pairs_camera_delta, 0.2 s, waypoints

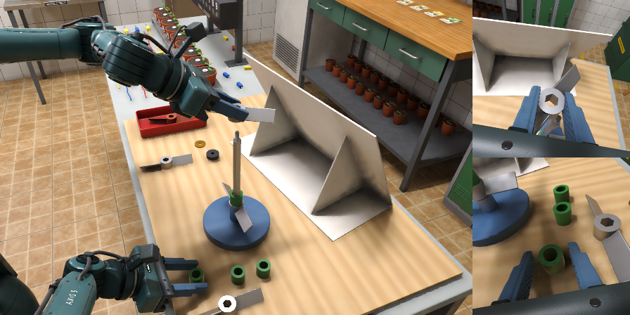R -78 228 708, 79 17 59, 40 58 -71, 44. L 1 -87 666, 77 27 59, 35 59 -73, 29. Camera 656, 0 -77 -63

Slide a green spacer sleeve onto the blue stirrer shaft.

R: position x=+0 y=+0 z=+0 | L: position x=+3 y=+12 z=-11 rotation rx=+0.0 ry=+0.1 rz=-0.1 grip=-29
